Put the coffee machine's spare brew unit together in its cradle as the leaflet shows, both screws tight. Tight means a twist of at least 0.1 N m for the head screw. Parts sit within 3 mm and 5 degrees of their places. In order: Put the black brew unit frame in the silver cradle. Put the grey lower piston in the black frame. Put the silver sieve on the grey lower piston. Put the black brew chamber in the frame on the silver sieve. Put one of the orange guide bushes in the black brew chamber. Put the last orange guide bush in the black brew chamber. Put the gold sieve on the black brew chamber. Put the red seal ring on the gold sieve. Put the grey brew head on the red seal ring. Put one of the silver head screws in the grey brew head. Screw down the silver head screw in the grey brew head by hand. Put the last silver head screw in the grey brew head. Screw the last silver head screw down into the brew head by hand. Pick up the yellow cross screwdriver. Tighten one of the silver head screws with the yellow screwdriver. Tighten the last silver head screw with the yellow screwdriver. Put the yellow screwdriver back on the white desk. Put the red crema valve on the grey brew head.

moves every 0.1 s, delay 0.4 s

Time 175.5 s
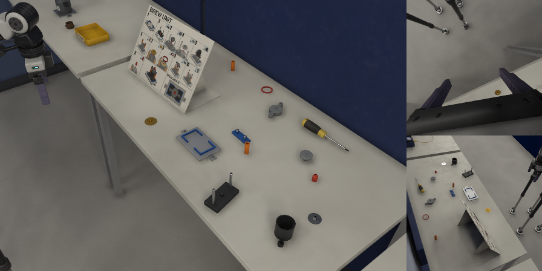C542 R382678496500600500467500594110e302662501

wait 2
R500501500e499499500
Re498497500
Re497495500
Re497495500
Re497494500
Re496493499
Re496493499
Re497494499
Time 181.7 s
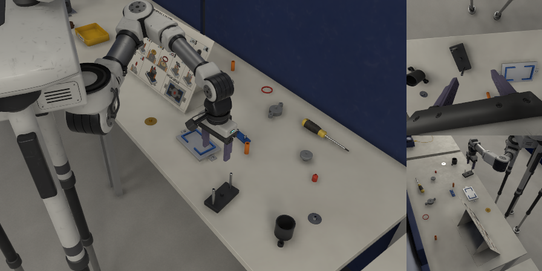C542 R510713463499600500428499570074e456639533

R502509498
R501506500
R500503500
hold
hold
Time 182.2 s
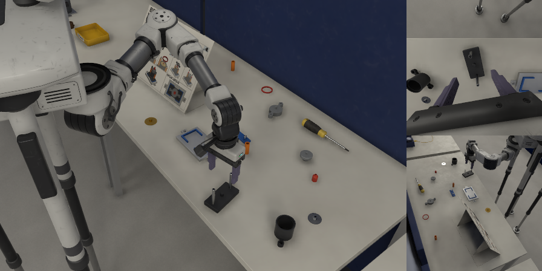C542 R514723453499600500425500566074e469643528

R500500500
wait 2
R499510500
R499521500
R499532500
R499537500
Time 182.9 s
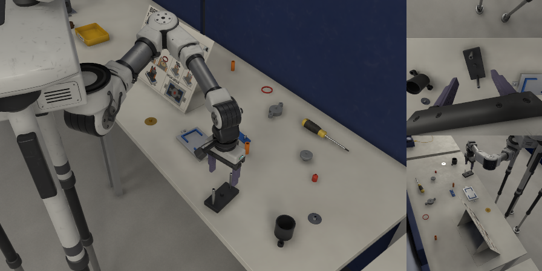C542 R515725452500600499425500566074e470644528

R499536501
R499532501
R500524501
R500518500
R500512500
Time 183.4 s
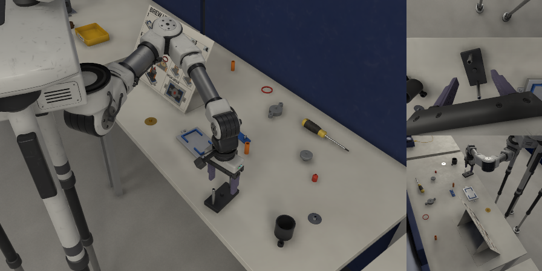C542 R514736453500600499425500566074e472650528

R499509499
R500505500
R500503500
hold
hold
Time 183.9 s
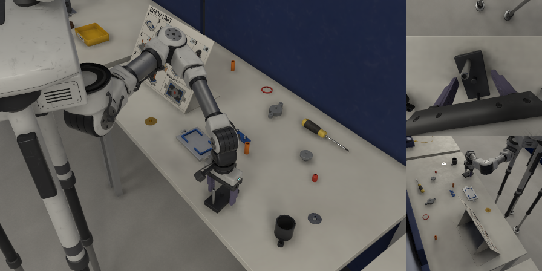C542 R514747453500600499425500566074e474657528

hold
R500500500500499500460
R500500500500499500460
R500500500500500500460
hold
R500500500500500500460
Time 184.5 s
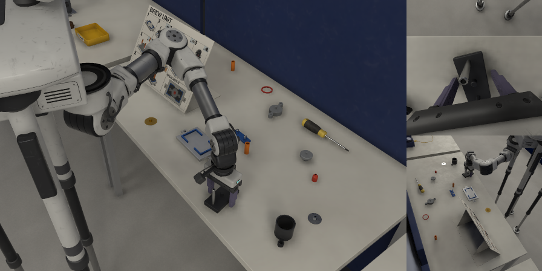C542 R514749453500600499425500566074e474658528

R500500500500500500460
R500500500500500500490
R500500500500500500490
R500500500500500500490
hold
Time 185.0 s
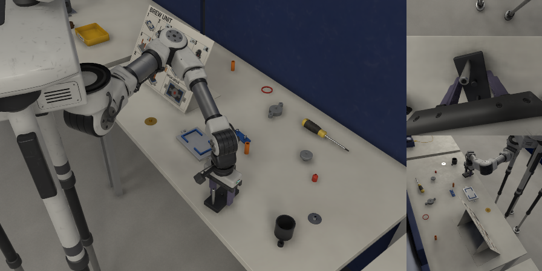C542 R514749453500600499424500565055e474658528

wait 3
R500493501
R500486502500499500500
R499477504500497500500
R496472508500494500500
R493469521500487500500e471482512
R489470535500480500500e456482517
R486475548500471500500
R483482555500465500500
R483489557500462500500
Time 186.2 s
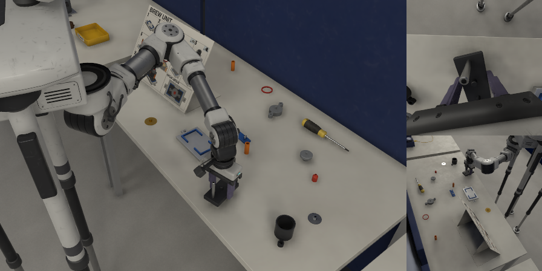C542 R513741454500600499422500562055e471652529

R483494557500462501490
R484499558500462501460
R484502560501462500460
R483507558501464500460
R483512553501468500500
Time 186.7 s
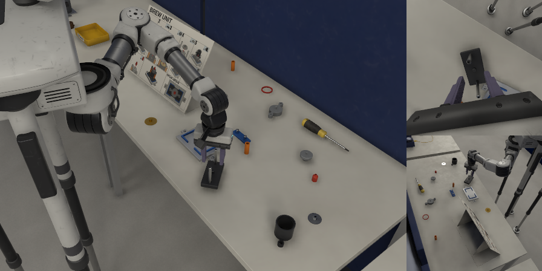C542 R507730477501600499401501517045e444644537

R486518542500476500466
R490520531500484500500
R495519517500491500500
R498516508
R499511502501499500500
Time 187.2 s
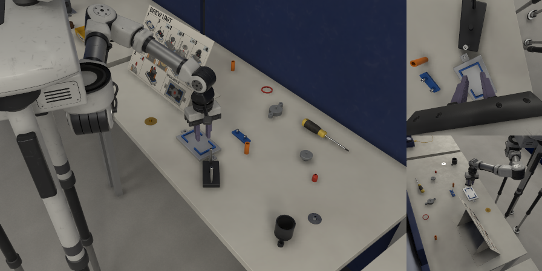C542 R499732506501600500410500456020e419643538

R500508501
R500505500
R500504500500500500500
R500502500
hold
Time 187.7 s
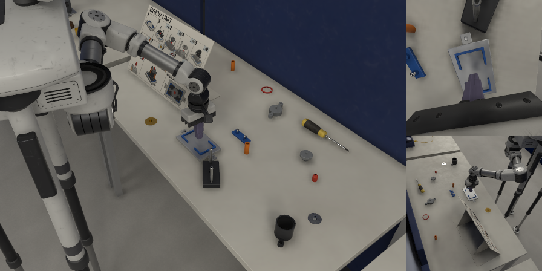C542 R496740515501600500419500442000e415648538

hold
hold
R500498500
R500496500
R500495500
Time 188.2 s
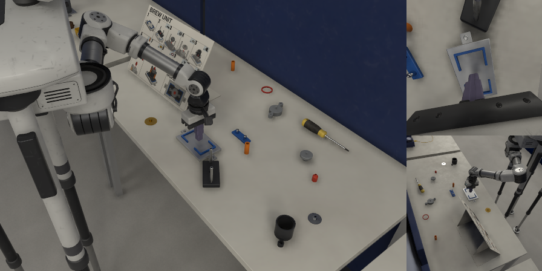C542 R496742515501600500419500442000e416649539

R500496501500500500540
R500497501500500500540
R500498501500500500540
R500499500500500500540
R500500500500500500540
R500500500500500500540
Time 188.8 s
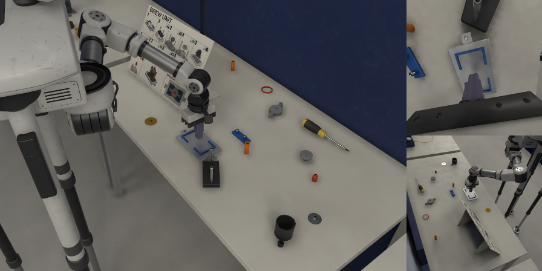C542 R496740515501600500419500442000e415648538

R500500500500500500540
R500500500500500500528
hold
hold
hold
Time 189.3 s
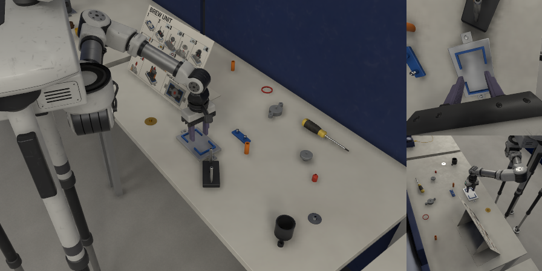C542 R496740515501600500419500442054e415647538

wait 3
R501503497
R502506495
R502508495e503509502
R501508498
R500506499
R500504500
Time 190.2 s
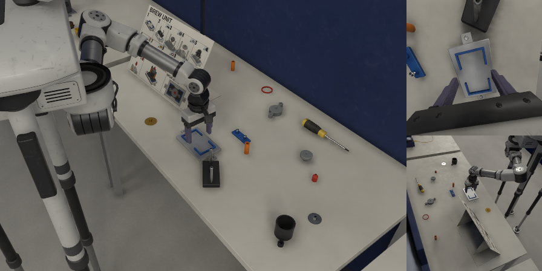C542 R496741515501600500419500442074e415647538

hold
hold
R500500500500499500460
R500500500500499500460
R500500500500500500460
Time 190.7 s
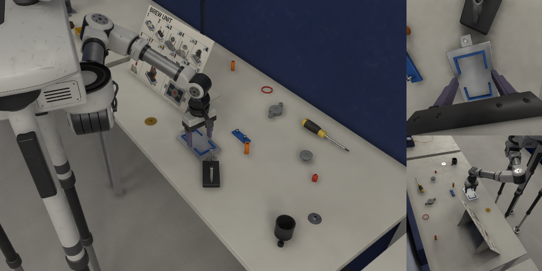C542 R497744514500600500419500442074e417650539

hold
hold
R500500500500500500460
R500500500500500500460
R500500500500500500464
hold
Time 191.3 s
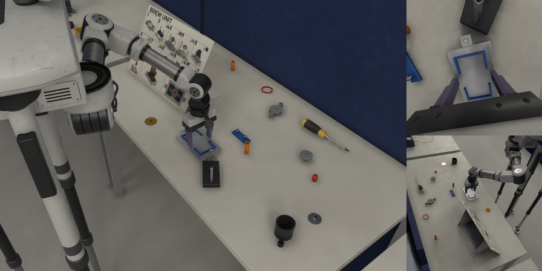C542 R497744514501600500419500441065e417651539

hold
hold
hold
hold
hold
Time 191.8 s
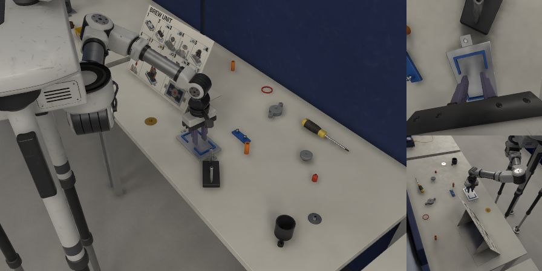C542 R497744514501600500419500441020e417651539

R500494500
R500488499
R501483497500501500500
R502482492500503500500
R505479485500507500500
R507477477500511500540
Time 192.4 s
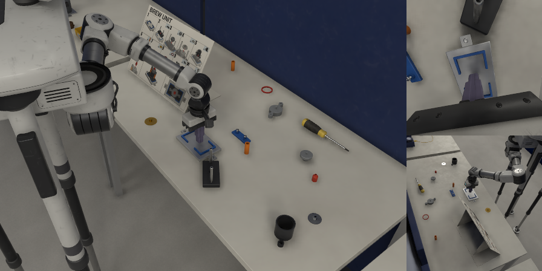C542 R497743514501600500419500441000e417650539

R510474465500517500540
R512472454500523500540
R514472448500527500540
R514475449500527501540
R513483455499523501540
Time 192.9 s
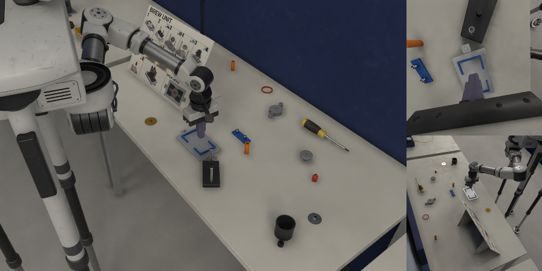C542 R498733508501600500414501448000e418644538

R511492464499517500540
R507501476500510500500
R504508486500505500500
R502510494500502500500
R501509499
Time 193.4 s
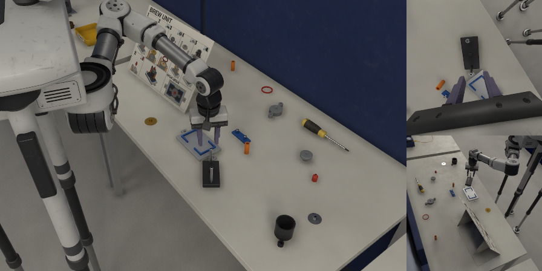C542 R504721484500600500401500488048e435638537

R500505500
R500504500
hold
hold
hold
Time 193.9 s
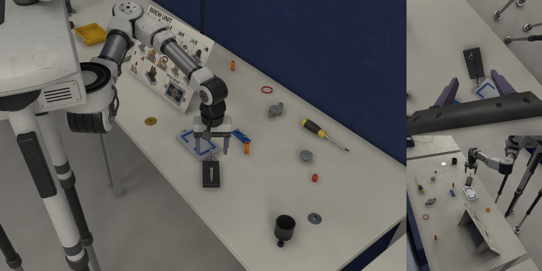C542 R507724477500600500400500498073e443640537

R499509500
R499520500500501500500
R500532500
R500537501500501500500
R500536501500501500500
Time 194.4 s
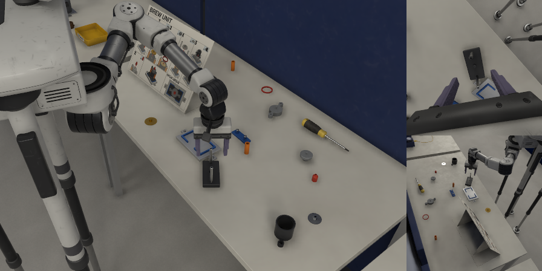C542 R507725477500600500400500498073e443640537

R500531500
R500524500
R500518499
R500512499
R500508500
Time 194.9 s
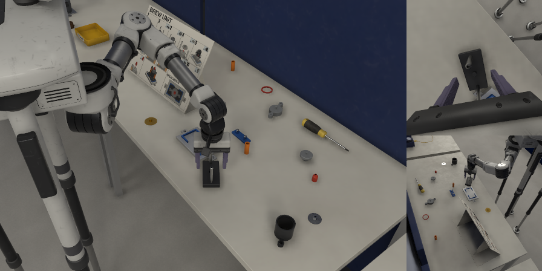C542 R506741478500600500400500500073e447648538

R500505500
R500504500
R500502500
hold
hold
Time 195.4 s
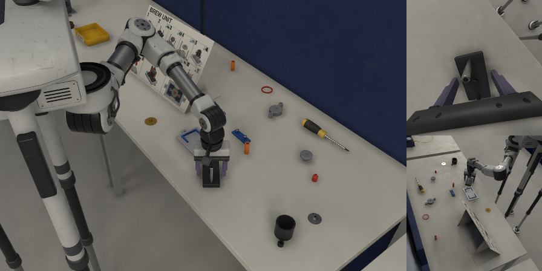C542 R506748478500600500400500500073e449654538

R500500500500500500460
R500500500500500500460
R500500500500500500460
hold
R500500500500500500460
R500500500500500500490
R500500500500500500490
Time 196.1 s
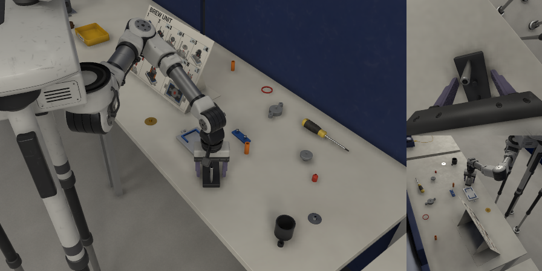C542 R506749477500600500400500500073e449654538

R500500500500500500490
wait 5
R500493501e494499502
R499486502500499500500
R497479505500497500500
R496475510500495500500
R492473523500490500500
R489473535500484500500
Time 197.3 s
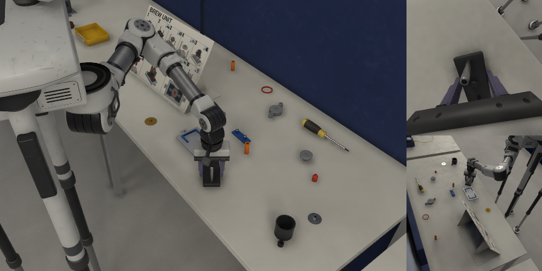C542 R506747478500600500400500500055e449654538

R485477549500476500500
R484484557500470500500
R484494558500471500500
R486503552500476500500
R490511539500483500500
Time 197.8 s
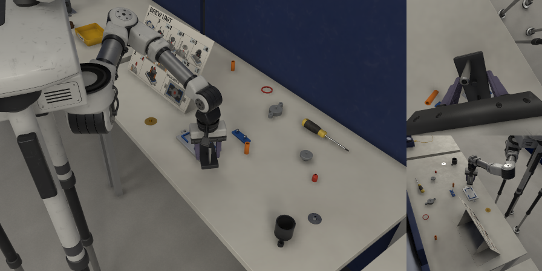C542 R503735488500600500402500482055e437646539

R494517525500489500500
R497517513501495500500
R498514505501498500500
R499510501
R500507500
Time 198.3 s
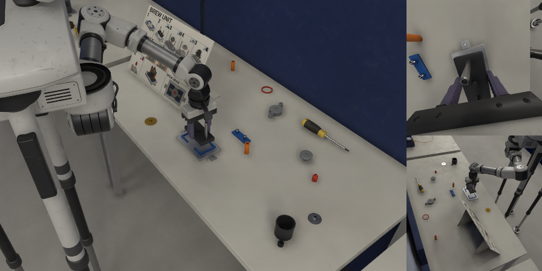C542 R496735513501600499417500444055e416643538

R500505500
R500503500
hold
hold
hold
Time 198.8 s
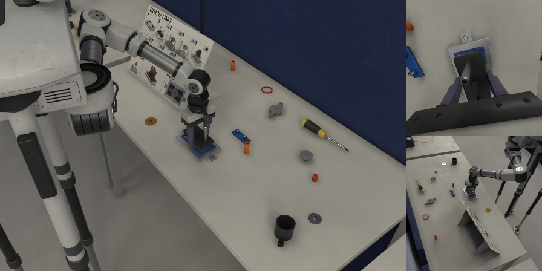C542 R496741515501600500419501441055e415647538

R500501499
R499503499
R499503499
R500502500
R500501500
R500501500
hold
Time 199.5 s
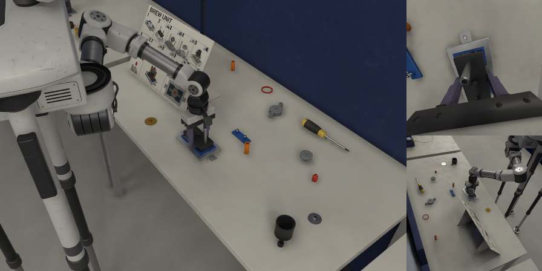C542 R496743515501600500419501442055e416648538

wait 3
R500500500
R500501500
R500502500
R500502500
R500502500
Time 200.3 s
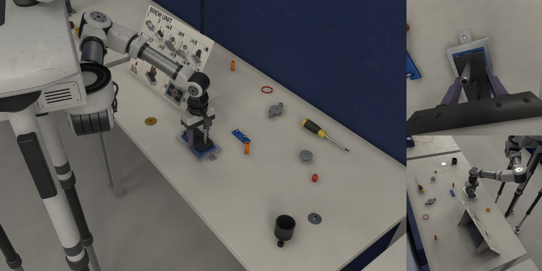C542 R496743515501600500419501442055e416648539

R500502500
R500503500
hold
hold
hold
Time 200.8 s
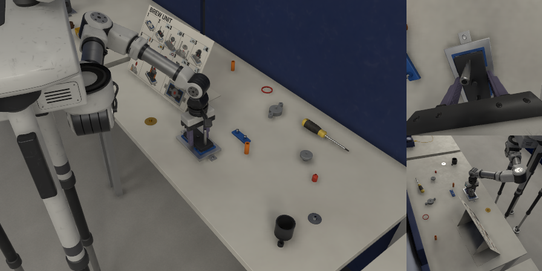C542 R496744515501600500419501442055e416649539

R500500500
R500502500500500500514
R500502500500500500511
hold
hold
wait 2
